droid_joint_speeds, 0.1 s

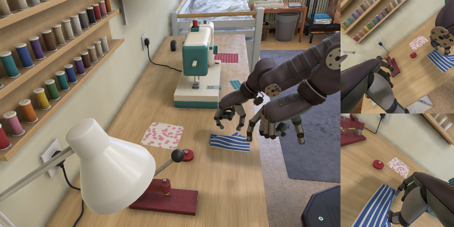R joints -64 72 -56 91 36 18 12, 659 5 63, 0 0 -100, 99 -11 0, 26, tips 15 12 140, 15 71 141, 6 35 80, -9 32 70, -23 32 62. L joints -34 4 -33 133 -70 16 59, 545 244 202, 1 0 -100, -100 0 -1, 78, tips 15 22 138, 15 -107 140, 6 -35 80, -9 -32 70, -22 -32 63. Torso joints 461. Camera 677 841 674, 20 -81 -55, -98 -19 -8

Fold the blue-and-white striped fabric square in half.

[0.38, -0.58, 0.63, 0.20, -0.23, -0.40, -0.93, 0.83, 0.000, 0.000, 0.000, 0.000, -0.010, 0.000, 0.000, 0.000, 0.000, 0.000, 0.000, 0.000, 0.000, 0.000, 0.000, 0.78, 0.43, 0.89, -0.59, 1.71, -0.12, -2.00, 0.51, 0.000, 0.000, 0.000, 0.000, 0.012, 0.001, 0.000, 0.000, 0.000, 0.000, 0.000, 0.000, 0.000, 0.000, 0.000, 0.000]
